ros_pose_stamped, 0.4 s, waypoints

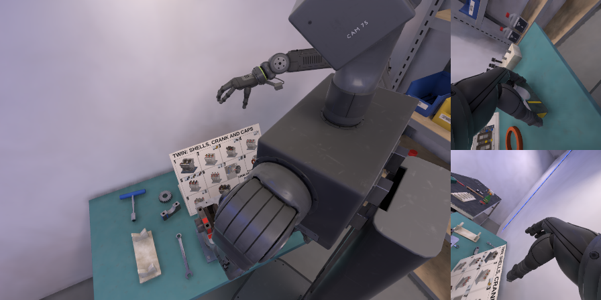R 449 -183 471, 23 40 -89, 50 73 46, 81, tips 13 -11 103, 18 86 105, 3 90 105, -10 90 102, -24 88 86. L 113 -173 36, 29 0 -96, 16 99 4, 81, tips 11 5 105, 18 -87 105, 4 -97 103, -10 -95 99, -23 -84 88. Base. Camera -23 361 976, 48 -50 -72, -75 -66 -4
right_pose: {position: {x: 0.4488, y: -0.1829, z: 0.4708}, orientation: {x: 0.281, y: 0.929, z: 0.233, w: 0.055}}
right_gripper: {position: 0.0806}
right_thumb: {thumb_x: 0.0126, thumb_y: -0.0109, thumb_z: 0.1031}
right_index: {index_x: 0.0178, index_y: 0.0855, index_z: 0.1054}
right_middle: {middle_x: 0.0031, middle_y: 0.0896, middle_z: 0.1050}
right_ring: {ring_x: -0.0104, ring_y: 0.0902, ring_z: 0.1020}
right_little: {little_x: -0.0237, little_y: 0.0880, little_z: 0.0857}
left_pose: {position: {x: 0.1130, y: -0.1730, z: 0.0364}, orientation: {x: 0.083, y: 0.986, z: 0.010, w: 0.147}}
left_gripper: {position: 0.0806}
left_thumb: {thumb_x: 0.0114, thumb_y: 0.0045, thumb_z: 0.1046}
left_index: {index_x: 0.0180, index_y: -0.0871, index_z: 0.1049}
left_middle: {middle_x: 0.0039, middle_y: -0.0973, middle_z: 0.1027}
left_ring: {ring_x: -0.0099, ring_y: -0.0954, ring_z: 0.0994}
left_little: {little_x: -0.0233, little_y: -0.0841, little_z: 0.0879}
base: {forward: 0.0000, left: 0.0000, turn_left: 0.000}

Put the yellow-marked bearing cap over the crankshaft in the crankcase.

right_pose: {position: {x: 0.4467, y: -0.1804, z: 0.4720}, orientation: {x: 0.277, y: 0.930, z: 0.237, w: 0.055}}
right_gripper: {position: 0.0601}
right_thumb: {thumb_x: 0.0127, thumb_y: 0.0067, thumb_z: 0.1045}
right_index: {index_x: 0.0177, index_y: 0.0755, index_z: 0.1057}
right_middle: {middle_x: 0.0031, middle_y: 0.0760, middle_z: 0.1050}
right_ring: {ring_x: -0.0104, ring_y: 0.0774, ring_z: 0.1021}
right_little: {little_x: -0.0237, little_y: 0.0795, little_z: 0.0900}
left_pose: {position: {x: 0.1148, y: -0.1741, z: 0.0723}, orientation: {x: 0.073, y: 0.988, z: 0.003, w: 0.137}}
left_gripper: {position: 0.0691}
left_thumb: {thumb_x: 0.0080, thumb_y: -0.0265, thumb_z: 0.1057}
left_index: {index_x: 0.0182, index_y: -0.0907, index_z: 0.1033}
left_middle: {middle_x: 0.0049, middle_y: -0.0736, middle_z: 0.1050}
left_ring: {ring_x: -0.0086, ring_y: -0.0795, ring_z: 0.1038}
left_little: {little_x: -0.0237, little_y: -0.0856, little_z: 0.0874}
base: {forward: 0.0000, left: -0.0001, turn_left: 0.000}
